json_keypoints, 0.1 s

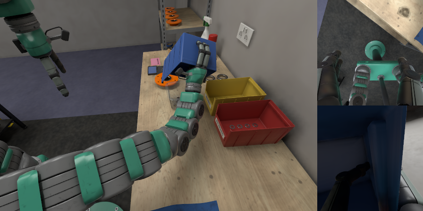R 888 -13 1255, 58 45 67, -9 -79 61, 0, tips 0 -7 144, 12 6 146, -12 7 146. L 417 130 1251, 0 0 -100, -6 -100 0, 126, tips 0 75 145, 12 -74 147, -12 -74 147. Camera 458 -369 1484, 38 61 -70, 81 -59 -8
{"right": {"points": [817.5, -67.4, 1173.8, 888.6, -5.3, 1248.6, 886.7, -21.1, 1260.8], "thumb": [0.0, -6.8, 144.0], "index": [11.5, 5.5, 146.1], "middle": [-11.5, 7.4, 145.9]}, "left": {"points": [416.7, 129.8, 1370.6, 412.5, 56.8, 1250.6, 421.0, 202.7, 1250.5], "thumb": [0.0, 75.2, 145.4], "index": [11.5, -74.1, 146.5], "middle": [-11.5, -74.1, 146.5]}}

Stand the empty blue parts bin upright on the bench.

{"right": {"points": [817.3, -67.3, 1172.4, 887.5, -6.0, 1248.7, 885.5, -22.3, 1260.9], "thumb": [0.0, 19.3, 127.9], "index": [11.5, -13.9, 135.6], "middle": [-11.5, -23.1, 125.3]}, "left": {"points": [416.7, 129.7, 1370.6, 412.4, 56.8, 1250.6, 421.0, 202.6, 1250.6]}}
